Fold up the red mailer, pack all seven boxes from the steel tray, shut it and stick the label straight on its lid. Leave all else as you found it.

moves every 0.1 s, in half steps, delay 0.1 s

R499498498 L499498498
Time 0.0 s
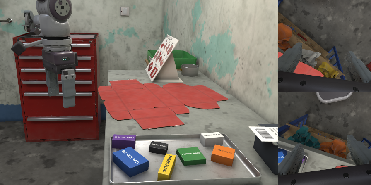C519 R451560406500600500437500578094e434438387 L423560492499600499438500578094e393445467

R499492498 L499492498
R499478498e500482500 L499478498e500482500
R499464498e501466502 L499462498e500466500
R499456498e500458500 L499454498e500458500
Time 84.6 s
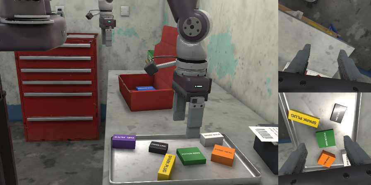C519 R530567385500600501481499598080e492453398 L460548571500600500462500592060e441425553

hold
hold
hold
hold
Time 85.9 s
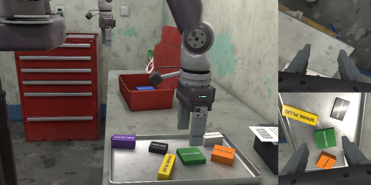C519 R534575386500600500481500598072e495459399 L460547571500600500462500592060e441425553

R510554503
R502542501
R497528501
R497516501
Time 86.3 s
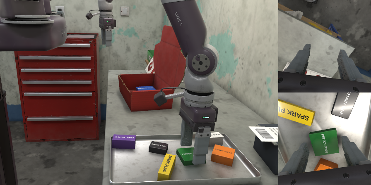C519 R536586386500600500481500598072e498470398 L460547571500600500462500592060e441425553

R497508501
hold
hold
R498496499500498500460
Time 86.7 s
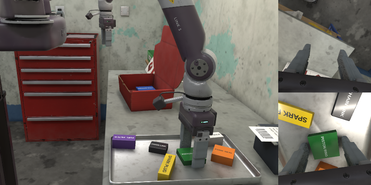C519 R536588386500600500481500598072e499472398 L460547571500600500462500592060e441425553

R498498499500498500460
R500498500500500500460
R499498502500500500490
R497492501500500500490
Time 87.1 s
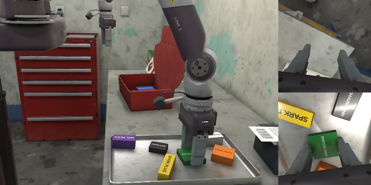C519 R536588386500600500480500598054e499472398 L460547571500600500462500592060e441425553

R496458500500500500490
R492422503
R469410514500500500500
R452418521
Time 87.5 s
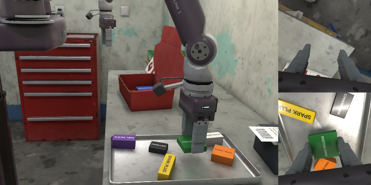C519 R535577387501600500480500598054e497464399 L460547571500600500462500592060e441425553

R463450517
R486482506
R497498501
hold
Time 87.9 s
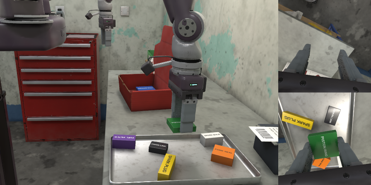C519 R529568389500600500480500598054e492452401 L459548571500600500462500592060e441425553

R495496502
R471486513
R445476526
R424476536500498500500
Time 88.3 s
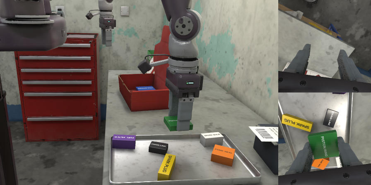C519 R525567391500600500480500598054e491450401 L460547571500600500462500592060e441425553

R418482549
R445490571
R480496590502498501500
R509500598
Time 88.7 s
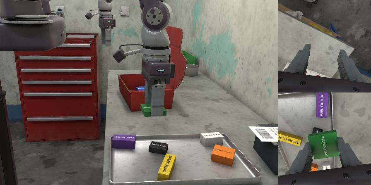C519 R512563403501600499479501598054e486441408 L459547571500600500462500592060e441425553

R526500600502498501500
R531498600
R526498600503498499500
R524500601
